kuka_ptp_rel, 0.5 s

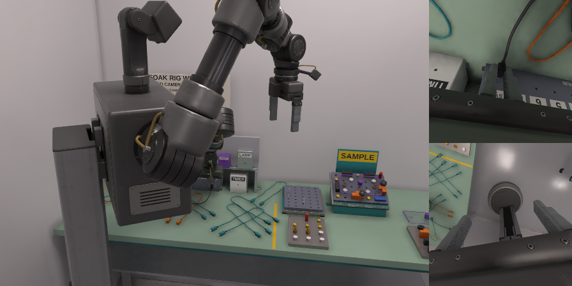R joints 153 -4 -135 101 -28 54 -161, 456 -29 559, 0 0 -100, 0 -100 0, 110. L joints 72 10 125 71 32 -16 -109, 486 643 56, 21 35 -91, -86 50 0, 12. Torso joints 920. Base. Camera -119 -993 883, 33 88 -33, 94 -35 0

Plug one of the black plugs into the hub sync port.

R: PTP_REL {A1 0.01, A2 0.08, A3 -0.04, A4 0.07, A5 0.01, A6 -0.04, A7 -0.04}
L: PTP_REL {A1 -0.64, A2 1.91, A3 -0.43, A4 -4.24, A5 0.00, A6 1.88, A7 1.12}
L: GRIP(0.0)
